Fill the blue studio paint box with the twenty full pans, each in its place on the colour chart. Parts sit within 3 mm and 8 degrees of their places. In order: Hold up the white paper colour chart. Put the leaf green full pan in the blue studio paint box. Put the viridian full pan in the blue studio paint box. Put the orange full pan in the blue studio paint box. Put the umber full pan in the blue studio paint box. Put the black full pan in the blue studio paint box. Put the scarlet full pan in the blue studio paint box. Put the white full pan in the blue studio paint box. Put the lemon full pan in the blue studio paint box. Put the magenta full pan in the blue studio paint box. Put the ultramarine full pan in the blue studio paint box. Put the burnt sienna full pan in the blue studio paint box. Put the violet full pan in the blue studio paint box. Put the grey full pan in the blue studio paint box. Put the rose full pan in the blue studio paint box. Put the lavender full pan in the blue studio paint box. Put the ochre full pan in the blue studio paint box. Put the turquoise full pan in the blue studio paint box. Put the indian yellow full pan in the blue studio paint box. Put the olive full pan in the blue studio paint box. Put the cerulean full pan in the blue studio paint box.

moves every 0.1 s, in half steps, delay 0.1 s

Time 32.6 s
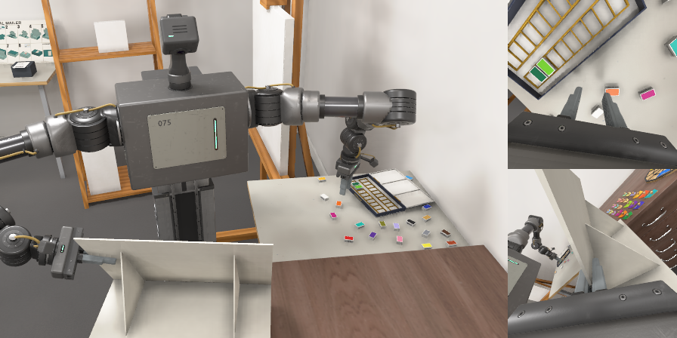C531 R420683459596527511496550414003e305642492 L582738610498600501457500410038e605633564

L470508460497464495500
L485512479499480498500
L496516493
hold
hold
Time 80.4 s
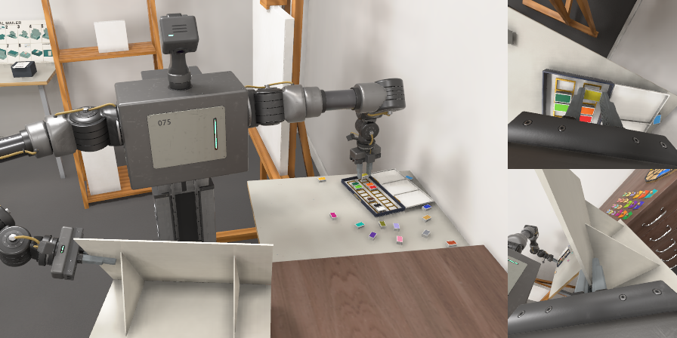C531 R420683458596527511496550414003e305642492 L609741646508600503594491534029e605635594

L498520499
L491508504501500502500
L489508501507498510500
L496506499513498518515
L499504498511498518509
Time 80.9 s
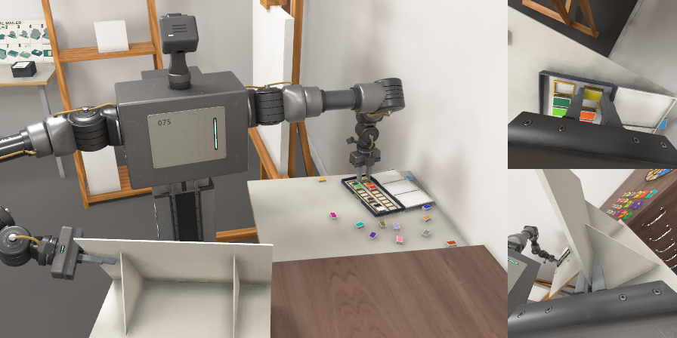C531 R419683458596527511496550414003e305642492 L609745645506600506594493534029e605636595

L499504496507500512500
hold
L500502500501500502500
hold
hold
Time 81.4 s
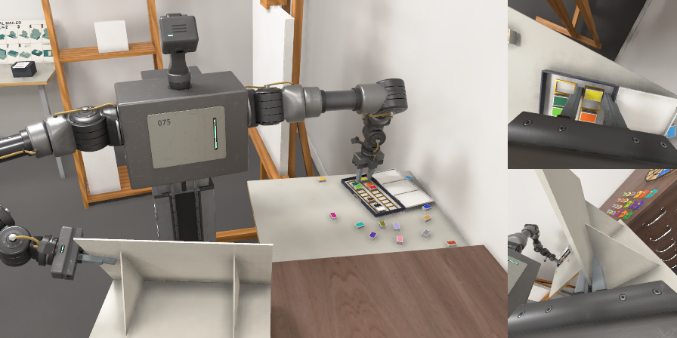C531 R420683459596527511496550414003e305642492 L609745645496599512594499534038e605635590

hold
hold
L502486501
L499472496498502499500
L490474478498518499500
L474482459496538499500
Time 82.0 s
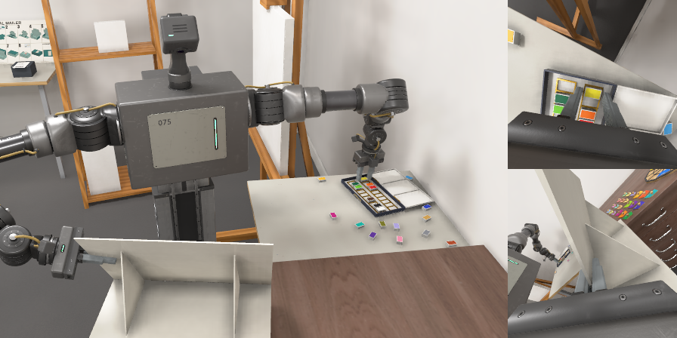C531 R420682459596527511496550413003e305642492 L609742644497599512595499532038e606634587

L463484439494552498500
L457482427494558500500
L452486422493562502500
L449490423491564502500
L449494425491564502500
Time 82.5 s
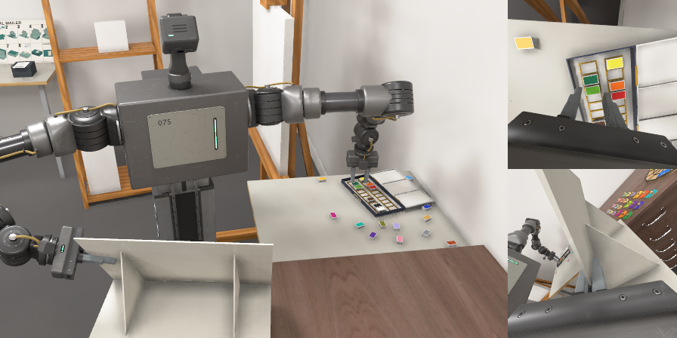C531 R420683459596527511496550414003e305642492 L599738629501600508599500488038e606631575

L449498425493564504500
L449500425494562505500
L448502422494562507500
L448502422494562507500
L449502423494562507500
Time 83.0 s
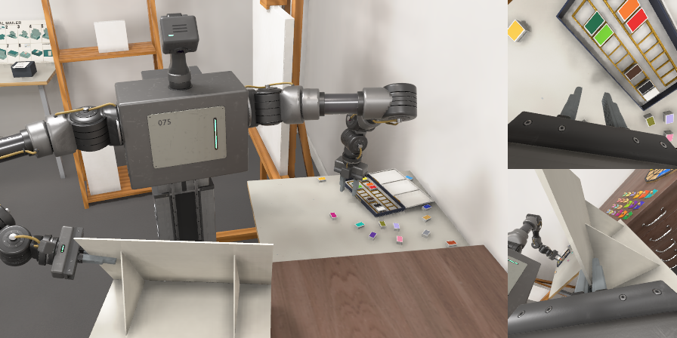C531 R420683459596527511496550414003e305642492 L584737606500600500572500431038e604629562

L447506424494564507500
L446510428496562507500
L455508441498552506500
L467508457498540506500
L483510479499522504500
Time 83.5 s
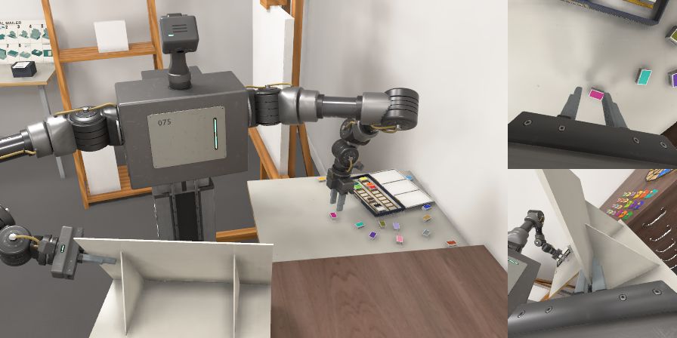C531 R420683458596527511496550414003e305642492 L571739588494600499526500404038e601629549

L497514497
hold
L501504502
hold
hold
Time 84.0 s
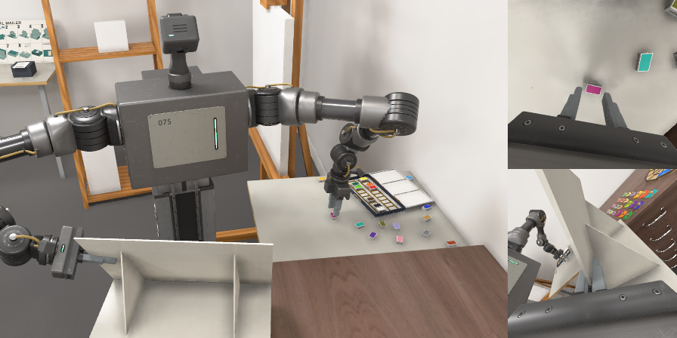C531 R420682459596527511496550413003e305642492 L570741586493600499520500402038e601631548

L502514501
L504530501
L504528501
L502516501
hold
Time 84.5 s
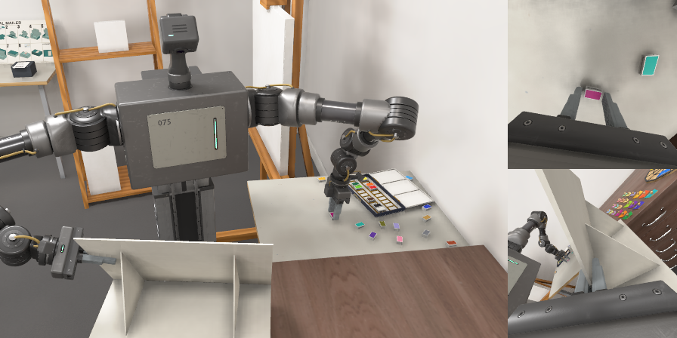C531 R420683459596527511496550414003e305642492 L571746586493600499521500402038e601635549

hold
L500500500500500500487
hold
hold
hold
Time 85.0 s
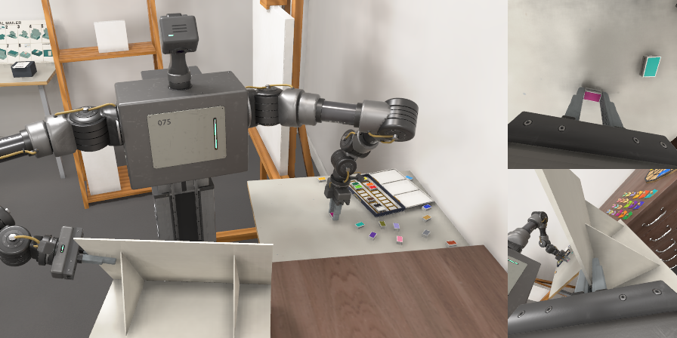C531 R420683459596527511496550414003e305642492 L571747586493600499521500402029e601635549

hold
L499500502500500500495
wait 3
L500482500
L504468501500502500500
L521470512500518500500
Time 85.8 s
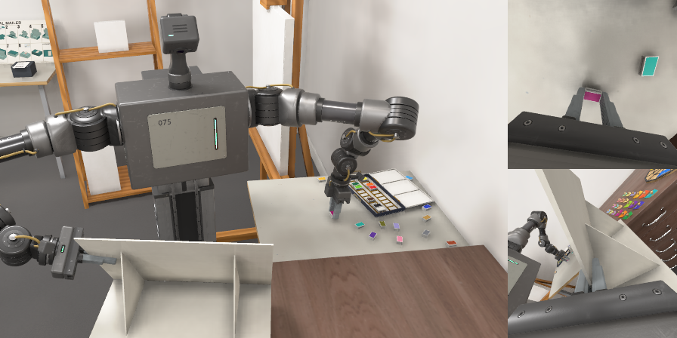C531 R420683459596527511496550414003e305642492 L571743587493600499520500402029e601632548

L540480526501536502500
L556486537503548505500
L566488544503556505500
L572486548505560504500
L572484548505560504500
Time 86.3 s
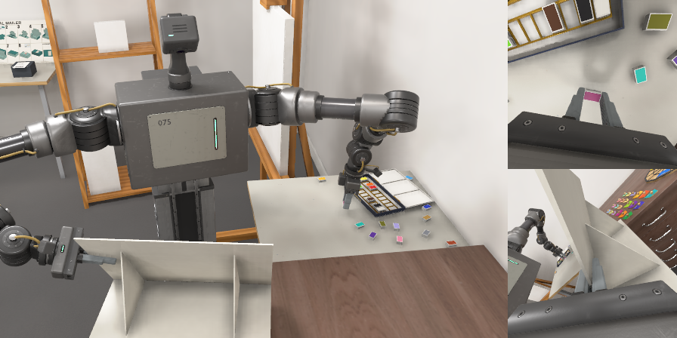C531 R420683459596527511496550414003e305642492 L584739595490599504481502402029e600629548

L571488550505562504500
L570494552506560502500
L572500552506560502500
L571504550506560502500
L573508548506560500500
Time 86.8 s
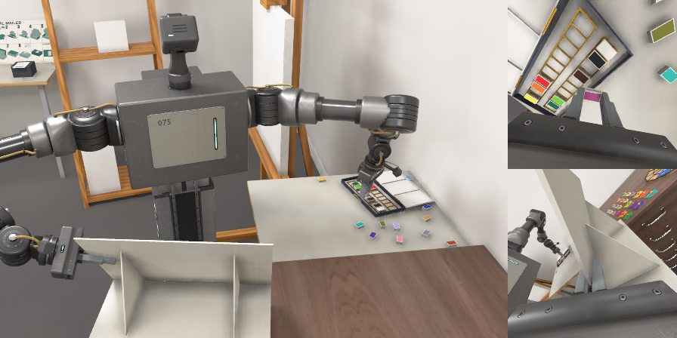C531 R420683459596527511496550414003e305642492 L603737608492599514431505427029e601631549

L573510548507560498500
L561508541505550497500e508520523
L545508532504536499500e507516521
L524510517502520499500e505512512
L508514507
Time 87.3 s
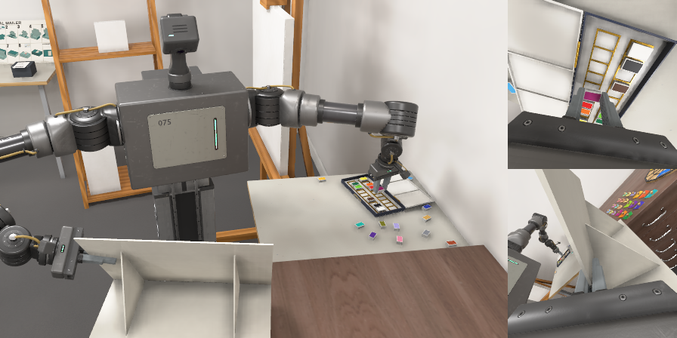C531 R420683459596527511496550413003e305642492 L619740619500598521406508465029e603638555

hold
L499502502500500500500
hold
hold
L499514502
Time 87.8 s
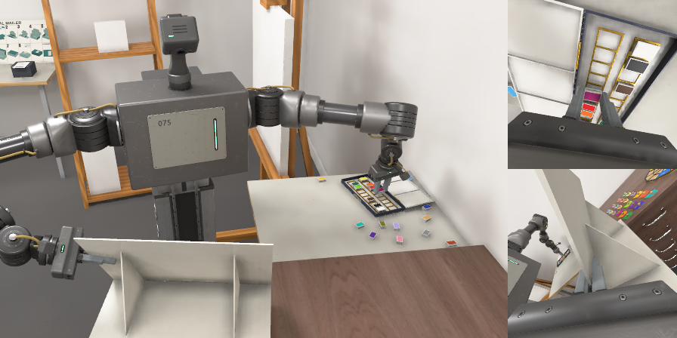C531 R420683459596527511496550413003e305642492 L619741619501598521406508466029e603639556

L499526502498500499500
L497520497
L492508491498500499500
L494506492489502503500
L499504498477502506515
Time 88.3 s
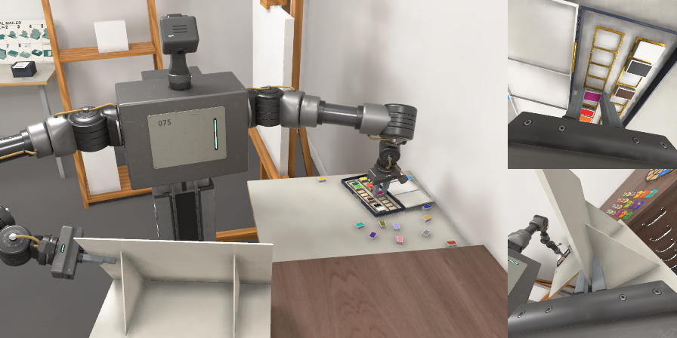C531 R420683459596527511496550414003e305642492 L619745619501598518406507466029e604641558

L498504499477500506509
L499502502484500504500
hold
L499500502
hold
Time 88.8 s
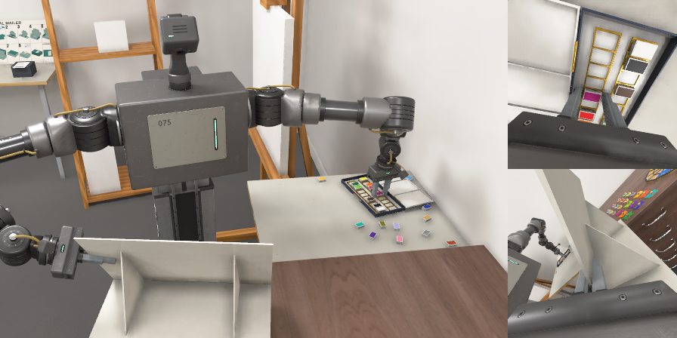C531 R420683459596527511496550414003e305643492 L619746619498600506406500466038e605639567

hold
hold
hold
hold
L502482501
L507466496498500499500
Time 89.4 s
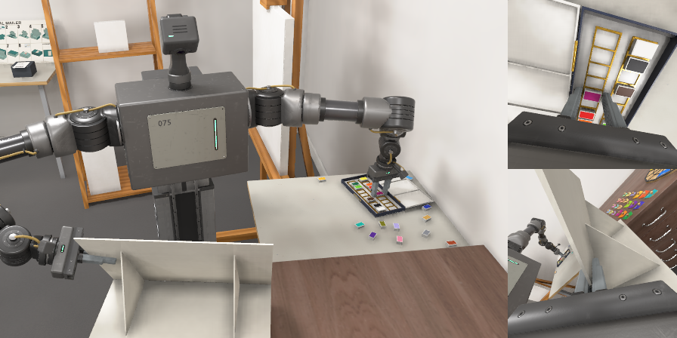C531 R420683459596527511496550414003e305643492 L619745619498600506406500466038e605639567

L531464480488496497500
L561472463478492491500
L589482451468490487500
L605488445463490485500
L615494440461488483500
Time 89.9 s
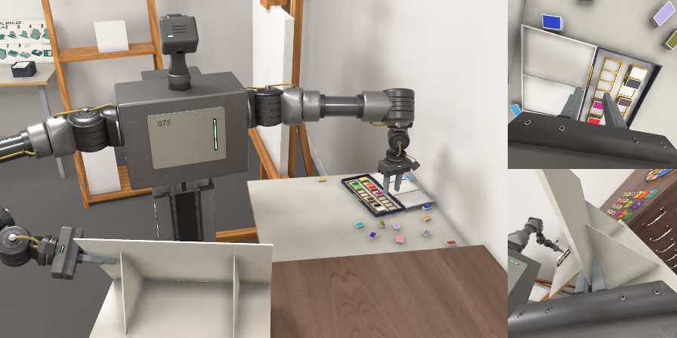C531 R419683458596527511496550414003e305643492 L633738610505599489408500461038e606633577

L613498441463488483500
L594504448469490485500
L569508464477492487500
L539512480486494490500
L514514494
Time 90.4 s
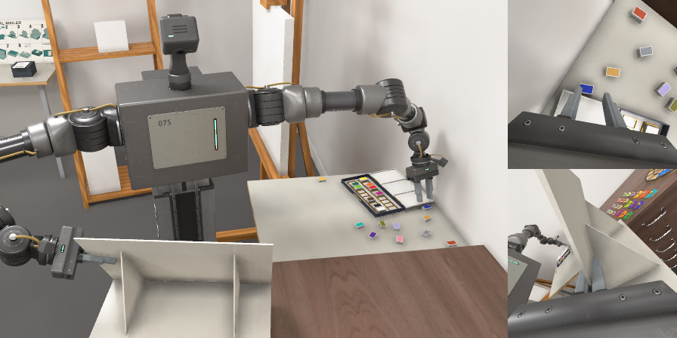C531 R420683459596527511496550414003e305643492 L656738598517592465411499454038e605637593

L502510501499500498500
L500504500
hold
hold
L501520502
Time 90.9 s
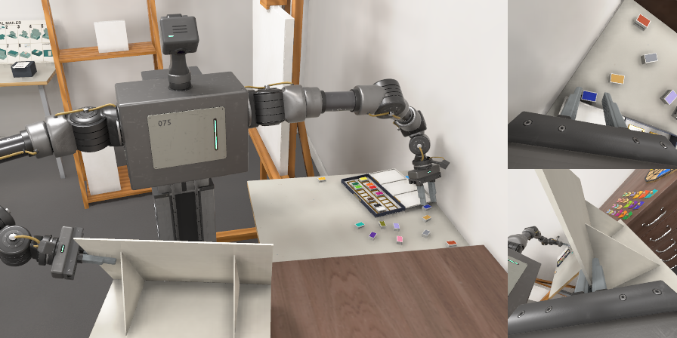C531 R420683459596527511496550414003e305642492 L658740597520591463412500453038e605639596

L503536505
L503530505
L502516501e498500522
L501506498e497498512
hold
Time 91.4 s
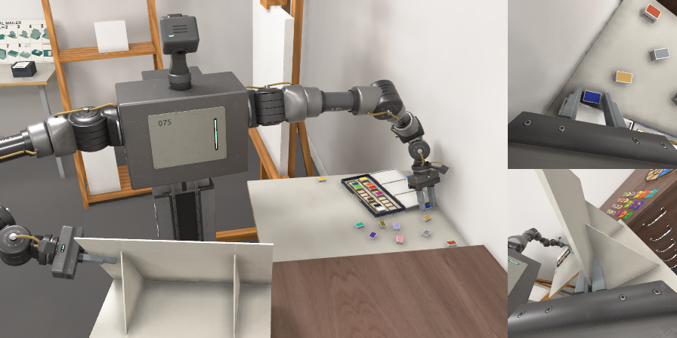C531 R420682459596527511496550413003e305642492 L659746598520590462412500453038e603641602

L499500502
L500500500500500500487
hold
hold
hold
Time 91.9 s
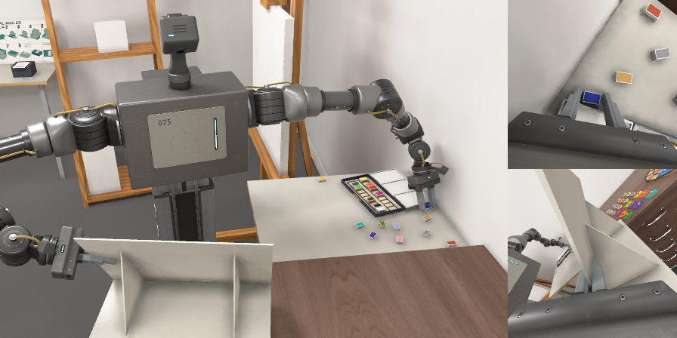C531 R420683459596527511496550414003e305642492 L659746598520591463412500453030e603641602

hold
hold
L500500500500500500495
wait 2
L499472502
L495450503
L472456504504504501500
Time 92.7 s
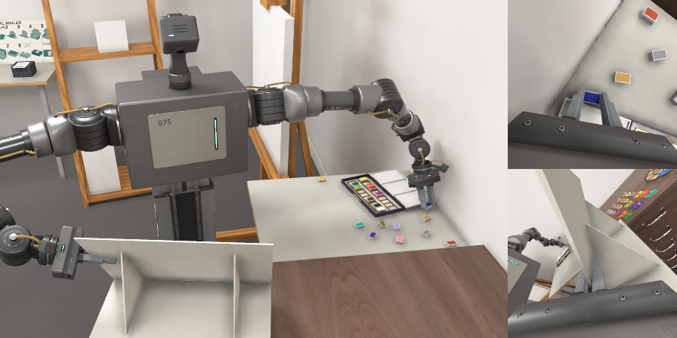C531 R420682459596527511496550413003e305642492 L659743598520591463412500453029e604640600

L446474507506506500500
L424484511509508498500
L411490512511512499500
L405498512511512499500
L407506511510512501500
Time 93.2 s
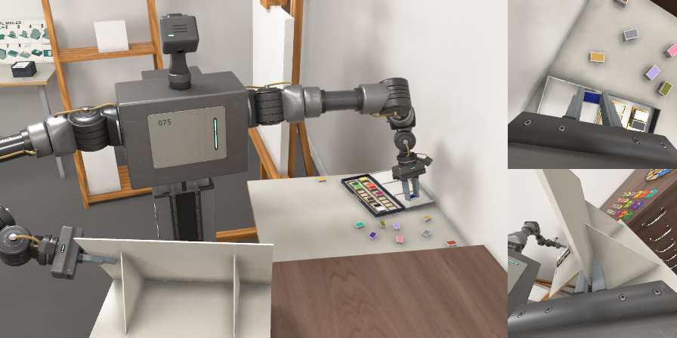C531 R420683459596527511496550414003e305642492 L638737601519593469408506460029e606632581

L420510510510510501500
L437512509508508500500
L465516506
L489518503
L499512502
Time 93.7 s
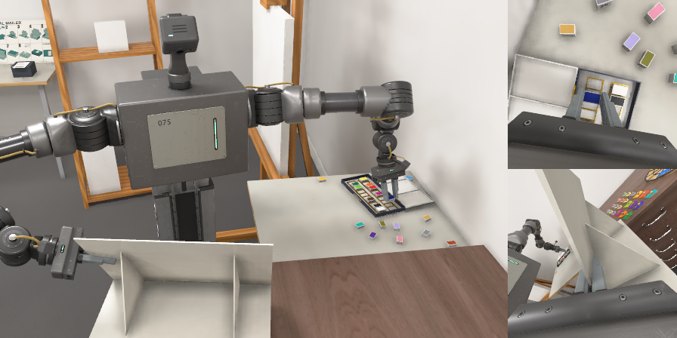C531 R420683459596527511496550414003e305642492 L625741603518595473406508466029e606633578

hold
hold
hold
hold
L499502498
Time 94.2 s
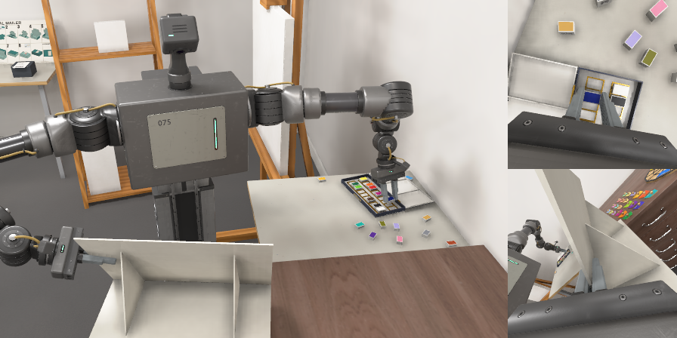C531 R420683458596527511496550414003e305642492 L625741603518595473406508466029e606633578

L497506497502500501500
L499516502
L501524504
L501518498
L498508491498498499500
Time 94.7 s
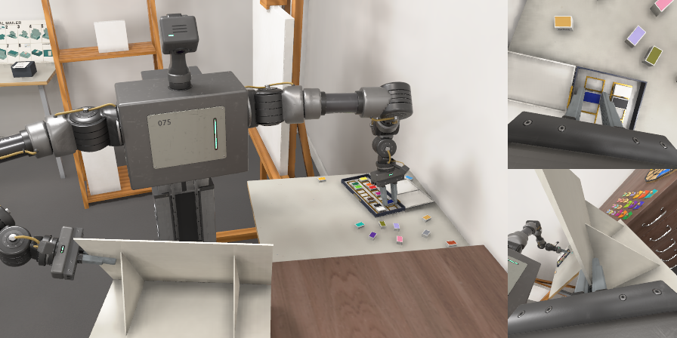C531 R420683458596527511496550414003e305642492 L625744603517595474406508466029e606634580

L500506492489500503500
L501508496478500504515
L502508499478500504509
L502508499485500502500
hold
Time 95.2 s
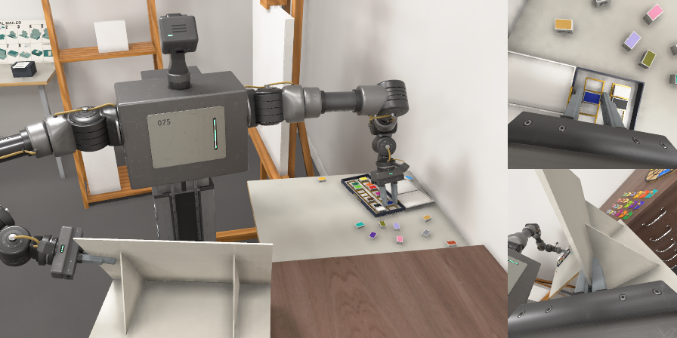C531 R419683459596526511496550413003e305642492 L625745602514591462406500465038e606636590

L501504496498500499500
L500498500
hold
hold
hold
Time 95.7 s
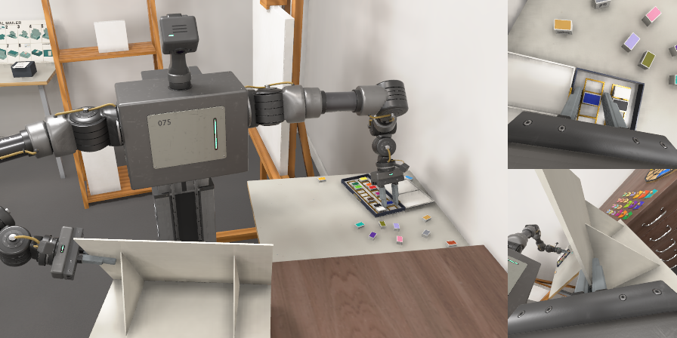C531 R420683459596527511496550414003e305642492 L625745602515591461406500465038e605637590

hold
hold
L499482502
L501468496
L517468470506504502500
L536476442511506505500
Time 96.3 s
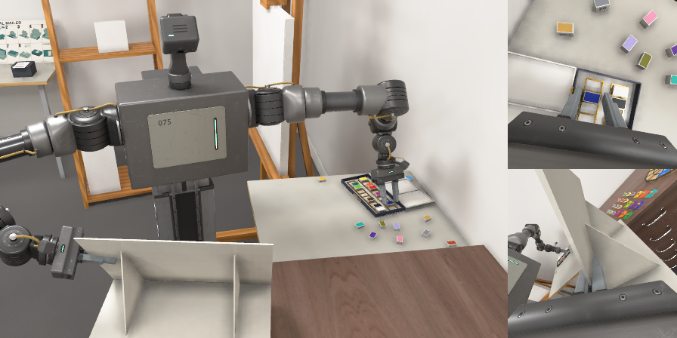C531 R420682459596527511496550413003e305642492 L625742602515591461406500465038e606636588

L550482421517508507500
L559484411521508506500
L562490410521510506500e488478411
L561496411521510506500
L564502410521508506500
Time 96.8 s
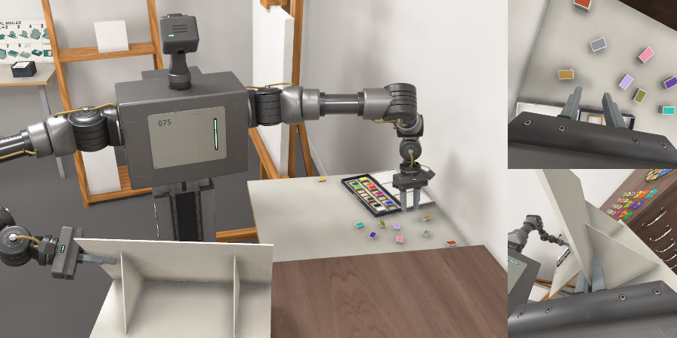C531 R420683458596527511496550414003e305642492 L640737579506597476404500473038e604629561

L566506409522508504500
L567504405522510504500
L563502406520510504500
L553504418516508503500
L543508439512506501500
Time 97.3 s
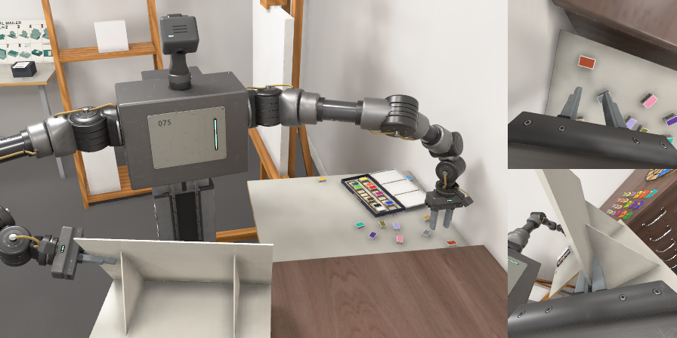C531 R420683458596527511496550414003e305642492 L655738557501600494402499481038e602635552

L526512468508502500500
L511514491
L502510501
hold
hold
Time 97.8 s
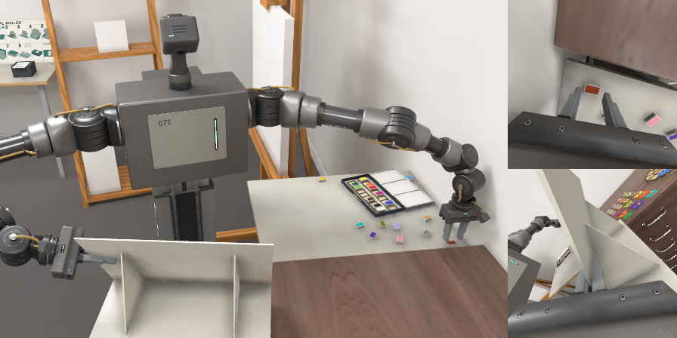C531 R420683459596527511496550413003e305642492 L661741548499600500402500483038e602644554

hold
L501518498
L502534499e499546516
L502532501e499548518
L502518501e498530514
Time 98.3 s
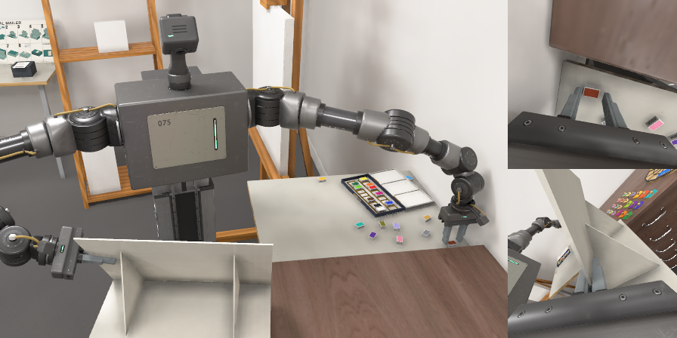C531 R419683458596527511496550414003e305642492 L661745548500600500401500483038e602648555

L500506500e500514508
Le499504504
hold
L499500502500500500487
hold
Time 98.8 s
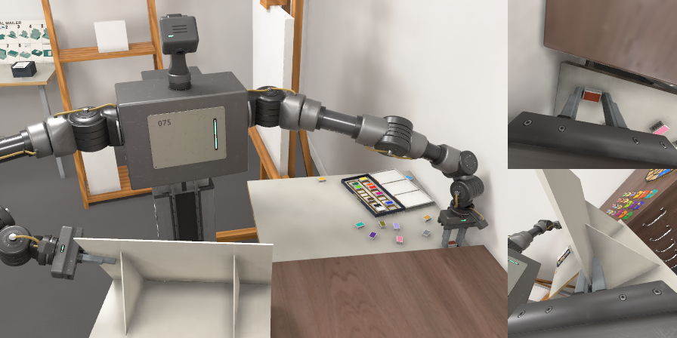C531 R419683459596527511496550414003e305642492 L662747548500600500401500483038e602652557

L500500500
hold
hold
L500500500500500500495
hold
hold
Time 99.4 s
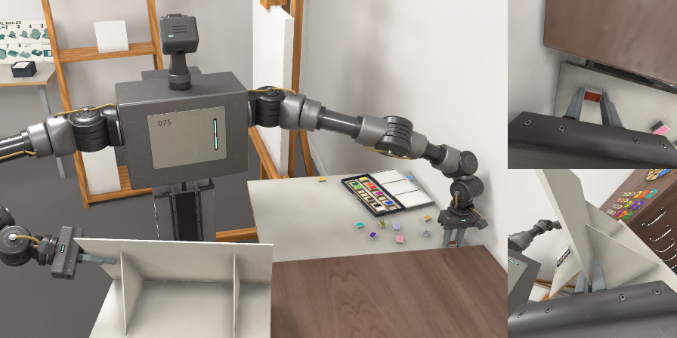C531 R420683459596527511496550414003e305642492 L662747548500600500401500483029e602653557

L500480500
L495466503
L470468518
L446476536502496499500
L429476552505494497500
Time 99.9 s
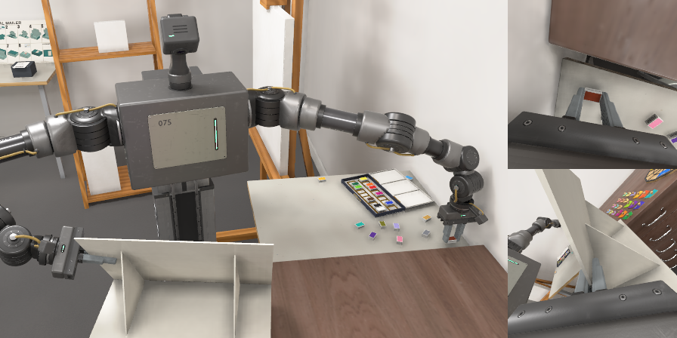C531 R420683459596527511496550413003e305642492 L659743550500600500401500483029e601646551

L419476564507494498500
L416484574506492500500
L418494582506492500500
L422500588506494500500
L426502591506494500500
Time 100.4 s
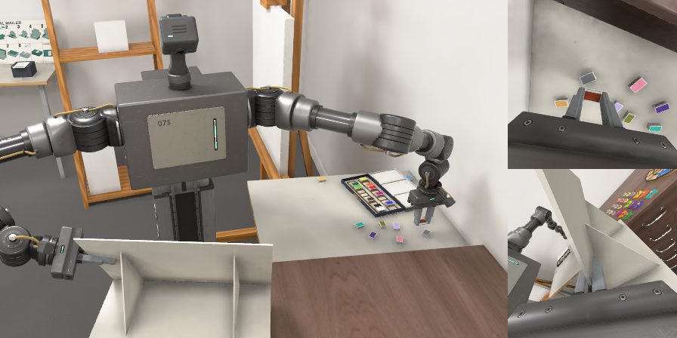C531 R419683458596527511496550414003e305642492 L639737567503600504403504477029e594638533

L430504590506494502500
L432504591506492502500
L435506594506492500500e518514532
L439506595504494499500
L444506594504494499500
